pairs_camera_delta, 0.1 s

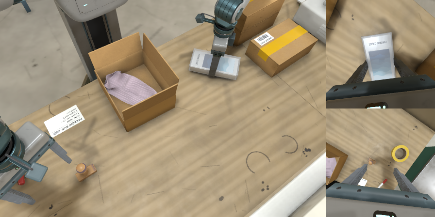R -261 157 565, 1 48 88, -57 72 -39, 100. L 202 -179 987, 1 49 87, 26 -85 47, 87. Camera 809, -1 -48 -88

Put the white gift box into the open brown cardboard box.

R: position x=+0 y=+0 z=+0 | L: position x=-1 y=-21 z=-37 grip=-6
